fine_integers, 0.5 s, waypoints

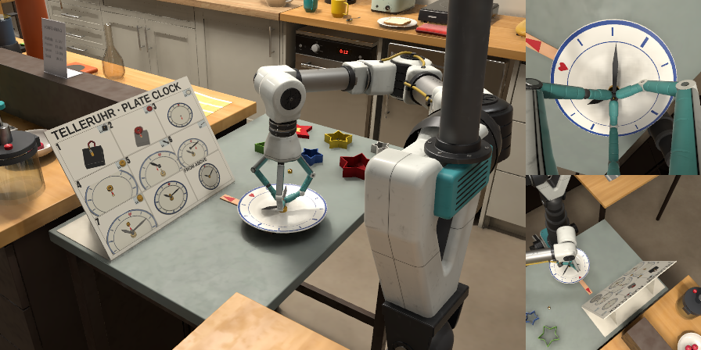R 433 -136 30, 0 0 -100, -100 -8 0, 8, tips 0 -9 166, 10 6 167, -9 6 167. Camera -254 684 728, 59 -64 -49, -74 -67 -1
43346,-13633,3025,23087,-21294,22,791,0,-910,16612,957,590,16727,-899,584,16715

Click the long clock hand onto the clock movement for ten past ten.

43329,-13607,3069,23398,-20959,12,0,0,-474,16391,-32,174,16228,-3,195,16217
